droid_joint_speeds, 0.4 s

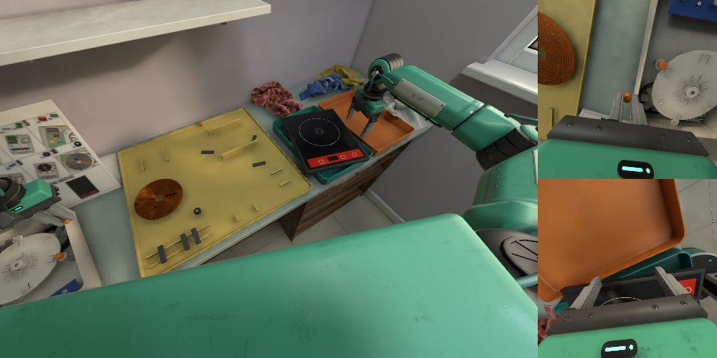R joints 68 61 -65 86 -101 94 108, 618 -469 885, 0 0 -100, -100 -7 0, 100. L joints 70 93 -77 121 -92 84 -123, 405 495 899, 0 -1 -100, -49 87 -1, 14. Torso joints 583. Base. Camera 123 -14 1361, 54 -11 -83, -20 -98 0

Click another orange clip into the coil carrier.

[0.00, 0.00, 0.00, 0.00, 0.00, 0.00, 0.00, 0.09, 0.21, 0.20, -0.21, -0.54, 0.09, -0.01, -0.57, 1.00, 0.002, 0.000, 0.000, 0.000]
